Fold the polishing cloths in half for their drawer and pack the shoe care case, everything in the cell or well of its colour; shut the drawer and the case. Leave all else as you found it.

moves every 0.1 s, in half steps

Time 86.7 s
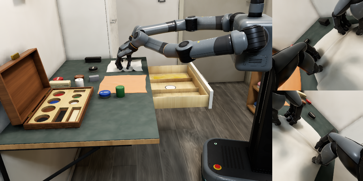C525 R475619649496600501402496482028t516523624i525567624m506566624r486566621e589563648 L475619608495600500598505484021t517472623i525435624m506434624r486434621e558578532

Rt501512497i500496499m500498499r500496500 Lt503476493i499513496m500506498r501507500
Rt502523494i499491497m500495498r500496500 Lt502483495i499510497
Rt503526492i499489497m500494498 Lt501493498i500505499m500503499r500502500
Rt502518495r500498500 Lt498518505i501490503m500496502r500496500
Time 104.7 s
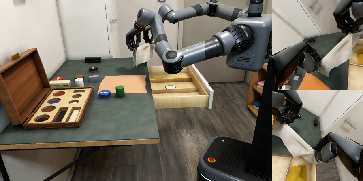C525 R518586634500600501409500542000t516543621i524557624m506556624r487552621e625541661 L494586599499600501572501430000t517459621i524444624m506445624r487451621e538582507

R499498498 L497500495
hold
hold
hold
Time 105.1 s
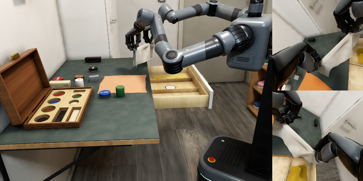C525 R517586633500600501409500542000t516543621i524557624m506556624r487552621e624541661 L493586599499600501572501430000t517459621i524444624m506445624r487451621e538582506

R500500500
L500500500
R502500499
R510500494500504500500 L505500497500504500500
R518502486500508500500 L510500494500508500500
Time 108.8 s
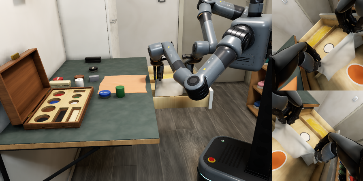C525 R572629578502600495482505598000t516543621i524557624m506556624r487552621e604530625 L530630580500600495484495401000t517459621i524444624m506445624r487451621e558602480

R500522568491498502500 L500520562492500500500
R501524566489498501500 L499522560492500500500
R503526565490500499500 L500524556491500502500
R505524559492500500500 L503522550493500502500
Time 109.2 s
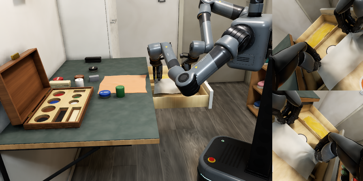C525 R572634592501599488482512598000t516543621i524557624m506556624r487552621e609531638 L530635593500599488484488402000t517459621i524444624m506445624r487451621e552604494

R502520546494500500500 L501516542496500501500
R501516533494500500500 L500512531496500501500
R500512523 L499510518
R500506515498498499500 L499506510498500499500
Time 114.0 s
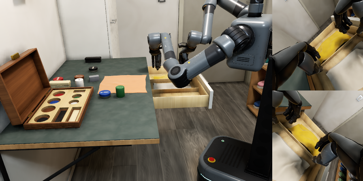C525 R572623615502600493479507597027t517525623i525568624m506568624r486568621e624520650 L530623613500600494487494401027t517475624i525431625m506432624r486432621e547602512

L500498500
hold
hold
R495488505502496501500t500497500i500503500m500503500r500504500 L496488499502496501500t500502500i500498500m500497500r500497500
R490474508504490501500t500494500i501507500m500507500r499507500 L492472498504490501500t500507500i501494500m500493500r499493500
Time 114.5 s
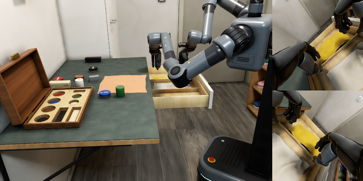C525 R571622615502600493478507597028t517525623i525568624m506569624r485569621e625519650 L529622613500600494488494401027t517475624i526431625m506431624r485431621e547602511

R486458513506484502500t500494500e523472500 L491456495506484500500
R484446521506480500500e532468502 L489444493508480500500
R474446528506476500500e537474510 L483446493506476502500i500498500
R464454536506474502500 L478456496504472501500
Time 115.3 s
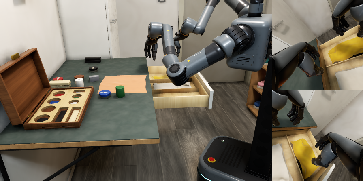C525 R557605628501600501443500582040t517519623i526575624m506575624r485575621e637514655 L521605612500600501526501403040t517482624i526425625m506425624r485425621e545598511

R454486540500470500500 L476488506500470500500
R454486540500470500500 L474486503499470502500
R452488541499470502500 L474486503499470502500
R452486541499472502500 L476488504500470500500
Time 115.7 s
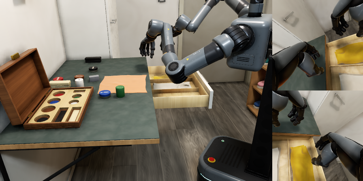C525 R546602637501600501426500567040t517519623i526575624m506575624r485575621e640516659 L515602613499600501548501412040t517482624i526425625m506425624r485425621e544597514

R455486538499474502500e500508506 L478488505500472500500
R458486532499474502500e498506501 L481490503500476500500
R466490526500478500500 L484490504500480500500
R473494522500484500500 L487492503499484502500
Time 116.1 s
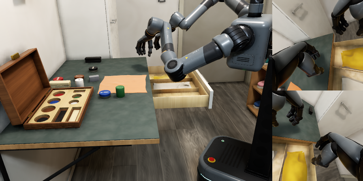C525 R537599645501600501414501551040t517519623i526575624m506575624r485575621e639518659 L511600614500600501564501423040t517482624i526425625m506425624r485425621e543595518

R483496516499490502500 L491496502499490502500
R491496510499494502500 L494496500500494500500
R495496505 L498496499500496500500
L500498500
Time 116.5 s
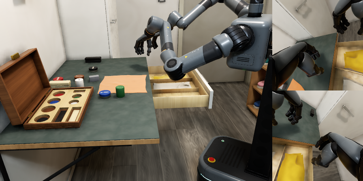C525 R534599647501600501411500546040t517519623i526575624m506575624r485575621e639519660 L509599614499600500568501427040t517482624i526425625m506425624r485425621e543595519

hold
hold
B500500503
B500500513
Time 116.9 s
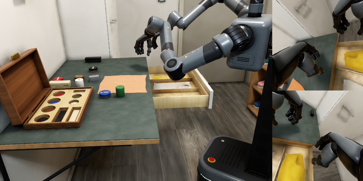C525 R534599647500600501411500546040t517519623i526575624m506575624r485575621e639519660 L509599614499600500569501427040t517482624i526425625m506425624r485425621e543595519

B500500529
R499500496 L497500495 B500500544
R498500493 B500500556
B500500563
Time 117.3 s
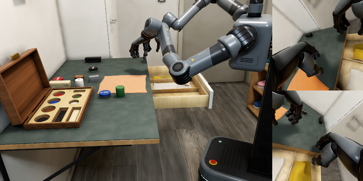C525 R521599628500600501406500533040t517519623i526575624m506575624r485575621e626519657 L501599592499600500578501437040t517482624i526425625m506425624r485425621e547595505

R499500498500498500500 L501500498 B500500569
B500500572
B500500571
B500500568
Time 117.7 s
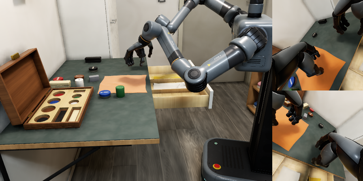C525 R507599597500600501401500511040t517519623i526575624m506575624r485575621e603519648 L495599558499600500590501456040t517482624i526425625m506425624r485425621e559595483

B500500561
R501498502 B500500551
B500500538
L501498504 B500500524
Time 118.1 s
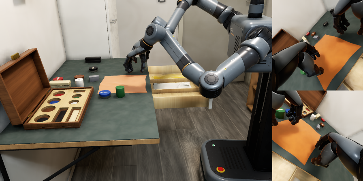C525 R501599575500600501400500497040t517519623i526575624m506575624r485575621e587519638 L495599534499600500595501469040t517482624i526425625m506425624r485425621e571595468

R501500504 B500500510
R500500506500502500500 L501500504
R501500504
hold
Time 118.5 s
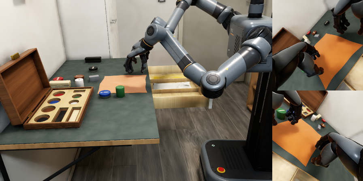C525 R501599574500600501400500497040t517519623i526575624m506575624r485575621e586519637 L496599533499600500595501470040t517482624i526425625m506425624r485425621e572595467

hold
R485502496500498500500 L487502494500498500500
R465506491499496502500 L470506490499496502500
R442512487501494502500 L450512487501492502500
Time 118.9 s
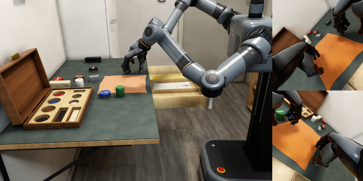C525 R496600573500600501400500494040t517519623i526575624m506575624r485575621e584520635 L491600532498600500596502472040t517482624i526425625m506425624r485425621e571594467

R426518482501490504500 L437518481501490504500
R420528481500490506500e460538456 L435528479500492506500
R426538484500490506500e462542455 L443540481500492506500
R449544489500494506500 L460546485502494507500
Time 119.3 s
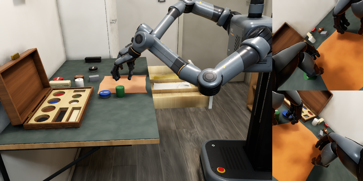C525 R480607569496600502401497487040t517519623i526575624m506575624r485575621e575529626 L478607527495600500598505479040t517482624i526425625m506425624r485425621e570593470

R473546493500498506500 L479546492
R488536497 L490536497501500504500
R494524498499500504500 L496522501499500504500
hold
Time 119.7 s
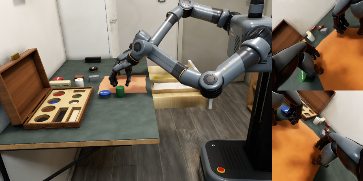C525 R477614568494600502401494487040t517519623i526575624m506575624r485575621e572535623 L475614527493600500597507479040t517482624i526425625m506425624r485425621e571596470

R500504500 L500502500
hold
hold
R500506500 L500508500
R499516502 L499518502
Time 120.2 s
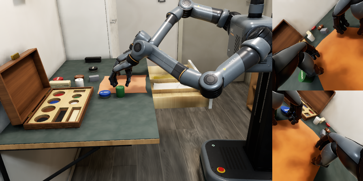C525 R477614568493600502401494487040t517519623i526575624m506575624r485575621e572536623 L475614527492600500597508479040t517482624i526425625m506425624r485425621e572597470

R498522499 L499524502
R498522499 L498524499
R500516500 L498518499
R500510500 L500512500
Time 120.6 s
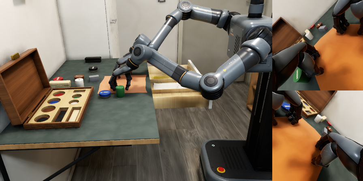C525 R476619568494600501401494487040t517519623i526575624m506575624r485575621e571538623 L475619527492600500597508479041t517482624i526425625m506425624r485425621e572598470

hold
hold
hold
R496506501t500505500i500495500m500495500r500495500 L496508501t501495500i500505500m500505500r500505500
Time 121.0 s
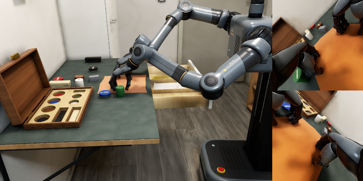C525 R477619568493600501401494487040t517519623i526575624m506575624r485575621e571539623 L475619527492600500597508479040t516482623i526425625m506425624r485425621e572598470

R492506500i499491500 L491508502
R489506501i500496500m500495500r500495500 L489508501i500505500m500505500r500505500
R487506503t500501500i500496500m500495500r500495500e498500491 L487508501t500499500i500505500m500505500r500505500
Rt501503500i500500501m500499500r501494500 Lt500496500i500501500m500501500r501506500
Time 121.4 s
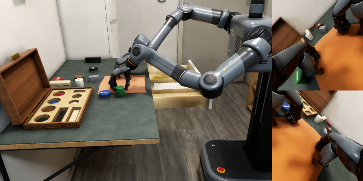C525 R475619568494600501401494487033t517519624i525568624m506569624r486568621e571539621 L474619527493600500598507479036t517484624i525432625m506431624r485431621e571598472

Rt501512498i500495499m500498499 L494508500t501486498i500505499m500502499
R496506501t500503500i500499500m500499500r500499500 Lt502475495i499510497m500504498r500504500
Rt501513498i500494499m500496500r500497500 Lt503468492i499514496m500507498
Rt500500501i500500501m500499500r500502500 Lt503475492i499512496m500507498r500503500
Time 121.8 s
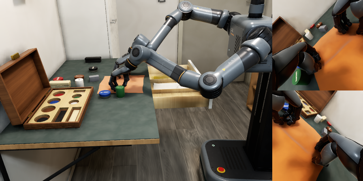C525 R475619568494600501401494487026t517523624i525564624m506566624r486564621e571539621 L473620527493600500598507479002t518459619i524443622m506436623r486436621e571598472

Rt501510498i500497499m500499499r500497500 Lt501487496i499508498m500506499r500504500
Rt502520496i499492498m500496499r500497500 Lt498517505i501490503m500496502r500497500
Rt500502500i500499500m500497501r500499500 Lt498514506i501494503m500497503r500502500
R494504500i500499501m500497501r500495500 L494500500t499509505i500497503m500501502r500505500
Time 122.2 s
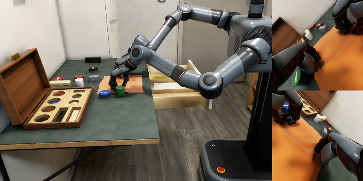C525 R475619568494600501401494487012t518533622i525559623m506563624r486562621e570539621 L473620527492600500597508479010t517464621i525438624m506436624r486436621e571598472

R492502500500500500500i500500502m500497501r501494500 L492502500501500498500r500505500
R492502500501500498500t499494501i500497501m500495500 L490504497t499498501i500504500m500505500r500505500
R491502502i500495500m500495500r501494499 L490506497499500498500t500495500i499506500m500505500r500505500
R494504500501500498500i499493500m500495500r501494500 L492506498i499506500m500505500r500505500
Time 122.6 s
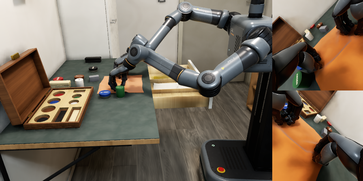C525 R473619568495600502401495487015t518527623i524558625m506558625r487555621e570540620 L471619527494600500598506479008t517466624i524442625m506442625r487444621e570596473

R496504501i499494500m500495500r500494500 Lt499493500i499506500m500505500r501506500
Ri499494500m500495500r500495500 Lt499493499i499507499m500505500r501506500
Ri499493499m500495500r500495500 Lt499492499i499506499m500505500r501506500
Rm500495500 Lt500491499i500506499m500505500
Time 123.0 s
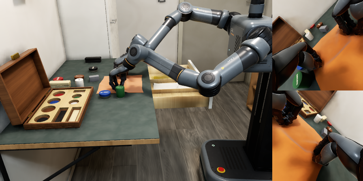C525 R473619568495600502401495487009t518526623i524550625m506553625r487549621e570540619 L471619527494600500598506479000t517462624i524449625m506448625r487451621e570596473

Rm500494500 Lm500505500
Rt500506499i500498499m500499499 Lt500492499i500502500m500502500
Rt501517496i499493497m500497497 Lt502484495i499508497m500504498
Rt502527492i499488495m500494496 Lt503473489i499514494m500507496
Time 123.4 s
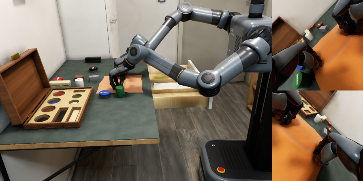C525 R473619568495600502401495487000t518533622i523545623m506549623r487547621e570540619 L471619527494600500598506479000t516460625i524451625m506451625r487453621e570596473

Rt502527490i499487494m500493496 Lt505467485i499518492m500509495
Lt505468485
Rt503520492i499486493m500495499
Rm500495499
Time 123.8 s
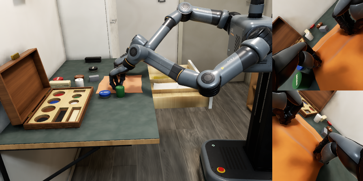C525 R473619568495600502401495487000t516538621i523546623m506545622r487547621e570540619 L471619527494600500598506479000t515458624i524452624m506452624r487453621e570596473

Rt504521492
Rm500495497
Rm500495497
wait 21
R500498500t503516494i499490495m500499499r500504500 L499502498501500498500t505476489i499511495m500504497r500496500
R500494500499500498500t501500500i501507501m500509501r499517502 L499500498t502498498i501494501m500493501r499485501
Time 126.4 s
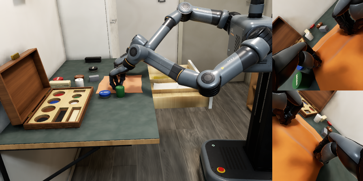C525 R473619568495600502401495487000t516539622i523547624m506545623r487548621e570540619 L471619527494600500598506479000t515458624i524451624m506451624r487452621e570596473

R502490499499502496500t500482502i502525502m500528503r498525501 L499496498501500498500t502519499i502479501m500475501r498476501
R504490499t500477502i503527501m500528503r498523500 L502492499499502496500t501526500i502476501m500476502r498475500
R506492500501500498500m500519500 L506492500t501524500i502480500m500478500
R508498500t500488500i501512499m500511499r499508499 L509496498t500514500i501487499m500490499
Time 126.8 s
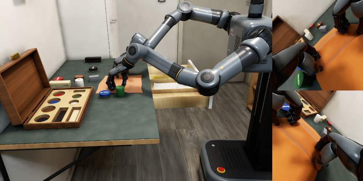C525 R474617568497600502401498487036t516520624i526573625m506572626r485573622e570539619 L471618527497600500597503478035t517479624i526429626m506427626r485426622e569595473

R504504501501500498500 L506504500r500496499
R502510501t500498500m500504500r500503499 L502510501
R500510500 L501510502
R500508500 L501508502
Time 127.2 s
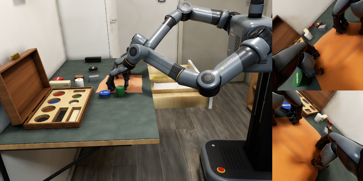C525 R474619568498600502401498487046t516515624i526578625m506578625r485577621e570540619 L472619527497600500597503478045t517484624i526423625m506423625r485422621e570596473

hold
Rt501501500
hold
hold
Rt501507500i499495500m500494500r500495500 L496506501t501494500i499505500m500506500r500505500
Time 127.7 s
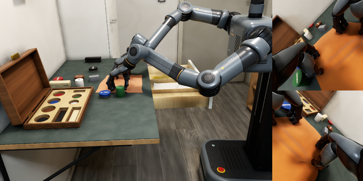C525 R474619568498600502401499487045t516516624i526578625m506578625r485578621e570540619 L472619527497600500597503478045t516484623i526423625m506423625r485422621e570596473

R496504501t500511500i499489500m500489500r501490500 L491506502i499510500m500510500r501511500
Rt501507500i500497500m500498500r501494500 L489506501i499507500m500505500
R494504500t500501500i500499500m500499500r500499500 L488506499t501499500i500505500m500506500r500505500
Rt500503500i500497500m500497500r500497500 Lt501493499m500502499r500505500
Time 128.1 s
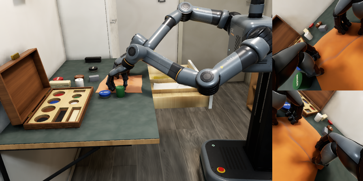C525 R474619568498600502401499487034t517522624i526572625m506572625r485571621e570540619 L471619527497600500597503478037t517484624i526431625m506430625r486432621e569595474

Rt500507498i500495499m500496499r501494500 Lt501482497i499507498m500505498
Rt501518496i499490498m500494498 Lt502471493i499512496m500506497
R498502499t503528491i499486496m500492497r500495500 Lt502471492i499513496m500507498r500502500
Rt500497501i500501501m500499501r500501500 Li499510498m500506499r500503500
